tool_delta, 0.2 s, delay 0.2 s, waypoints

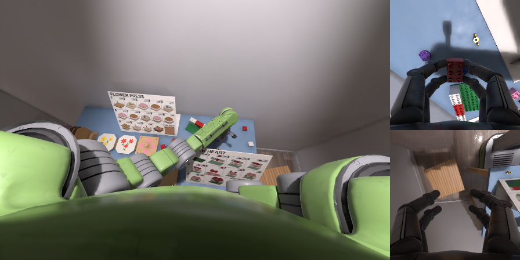R 590 638 -52, 0 100 -1, -99 0 17, 57, tips 18 -36 147, 18 37 146, -18 36 146, -18 -37 146. L 168 813 330, 1 100 0, -70 1 -71, 27, tips 18 21 146, 18 -22 146, -18 -22 146, -18 21 146. Base. Camera 1669, 0 91 42, 100 0 0

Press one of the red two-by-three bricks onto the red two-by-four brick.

R500500500500500500499t500501500i500500500m500500500r500499500 L390508485499500480485t500492497i500513496m500512496r500489497 B500500500
